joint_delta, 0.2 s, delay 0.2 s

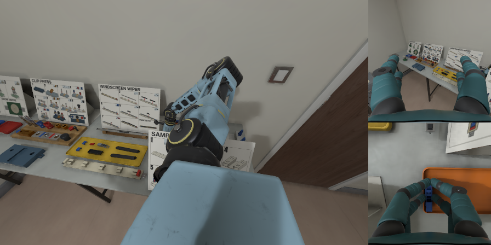R joints 54 112 -100 107 -86 34 -103, 252 -550 31, 17 1 -98, 6 -100 0, 0, tips 19 -4 130, 19 8 131, -19 11 131, -19 -15 131. L joints 36 82 -9 134 -74 28 -95, 454 140 517, 62 -78 -7, -78 -62 -6, 112, tips 19 66 131, 19 -66 131, -19 -66 131, -19 66 131. Torso joints 755. Base. Head -80 44. Camera 66 -82 639, 13 -71 -70, -98 -18 0

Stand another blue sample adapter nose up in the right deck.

R528488482426599526277500t500508496i500488494m500486493r500515494 L499500500500501500500500t500500500r500500500
